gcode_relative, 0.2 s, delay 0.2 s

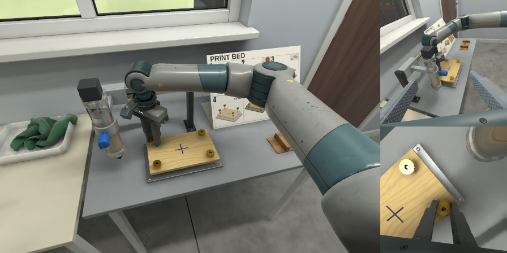R 611 1 55, 0 0 -100, 74 67 0, 27. L 402 311 391, 37 -82 -44, -91 -41 0, 110. Base. Head -14 44. Camera 134 -17 572, 70 -17 -70, -24 -97 0

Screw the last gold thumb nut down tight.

T1 G91 G1 X0.0 Y0.0 Z0.0 A0.0 B0.0 C0.0 S0.0
